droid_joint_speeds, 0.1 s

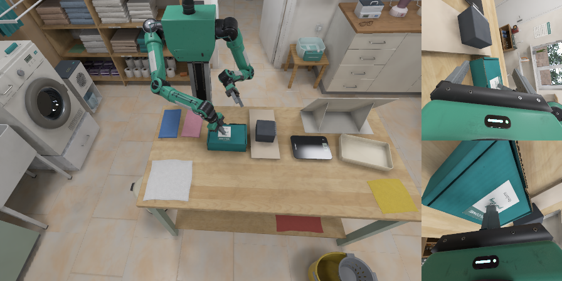R joints 62 -9 -65 57 63 -71 172, 649 232 975, 6 47 -88, -90 41 15, 0. L joints -11 22 -15 141 -36 -78 106, 470 326 1042, 83 45 -34, 51 -34 79, 100. Torso joints 743. Base. Camera 1435 257 1988, -58 -8 -81, -7 100 -5

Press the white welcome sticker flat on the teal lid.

[0.00, 0.00, 0.00, 0.00, 0.00, 0.00, 0.00, 1.00, 0.00, 0.00, 0.00, 0.00, 0.00, 0.00, 0.00, 0.09, 0.000, 0.000, 0.000, 0.00]
